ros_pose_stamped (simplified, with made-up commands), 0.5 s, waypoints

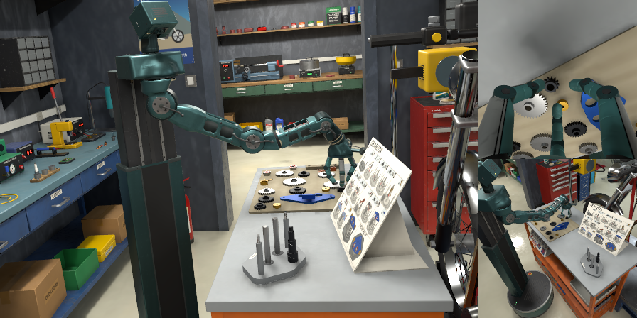R 362 564 59, 0 -1 -100, -16 -99 1, 47, tips 0 -32 152, 27 16 152, -28 16 153. Base. Camera 1751 -726 633, -83 51 -24, 54 84 -9
pose: {position: {x: 0.3616, y: 0.5643, z: 0.0587}, orientation: {x: 0.997, y: -0.078, z: 0.000, w: 0.004}}
gripper: {position: 0.0470}
thumb: {thumb_x: 0.0000, thumb_y: -0.0319, thumb_z: 0.1524}
index: {index_x: 0.0274, index_y: 0.0158, index_z: 0.1522}
middle: {middle_x: -0.0276, middle_y: 0.0159, middle_z: 0.1527}
base: {forward: 0.0000, left: 0.0000, turn_left: 0.000}

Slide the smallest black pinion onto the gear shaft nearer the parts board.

pose: {position: {x: 0.3530, y: 0.5767, z: 0.0552}, orientation: {x: 0.998, y: -0.066, z: 0.000, w: 0.000}}
gripper: {position: 0.0471}
thumb: {thumb_x: 0.0000, thumb_y: -0.0320, thumb_z: 0.1524}
index: {index_x: 0.0273, index_y: 0.0163, index_z: 0.1521}
middle: {middle_x: -0.0279, middle_y: 0.0156, middle_z: 0.1526}
